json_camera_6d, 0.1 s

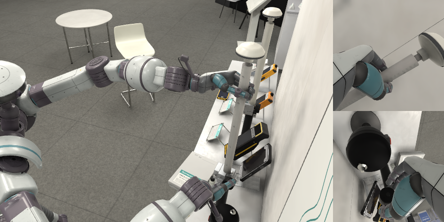R 233 292 1069, 80 -21 56, -40 51 76, 58, tips 21 19 154, 30 98 154, 6 97 155. L 255 -57 873, 55 51 -66, -83 33 -44, 0, tips 20 -52 151, 29 -72 154, 7 -65 152. Camera 1160, 0 -80 -60
{"right": {"position": [0.233, 0.292, 1.069], "rotation": [0.445, 0.832, -0.330, -0.396, 0.514, 0.761], "gripper": 0.058, "thumb": [0.021, 0.019, 0.154], "index": [0.030, 0.098, 0.154], "middle": [0.006, 0.097, 0.155]}, "left": {"position": [0.255, -0.057, 0.873], "rotation": [0.005, -0.796, -0.606, -0.834, 0.331, -0.441], "gripper": 0.000, "thumb": [0.020, -0.052, 0.151], "index": [0.029, -0.072, 0.154], "middle": [0.007, -0.065, 0.152]}}

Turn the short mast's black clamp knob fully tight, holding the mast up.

{"right": {"position": [0.232, 0.289, 1.070], "rotation": [0.444, 0.831, -0.335, -0.392, 0.516, 0.761], "gripper": 0.058, "thumb": [0.021, 0.019, 0.154], "index": [0.030, 0.098, 0.155], "middle": [0.006, 0.097, 0.155]}, "left": {"position": [0.253, -0.067, 0.878], "rotation": [0.001, -0.795, -0.606, -0.831, 0.336, -0.443], "gripper": 0.000, "thumb": [0.024, -0.068, 0.144], "index": [0.029, -0.063, 0.151], "middle": [0.007, -0.063, 0.151]}}
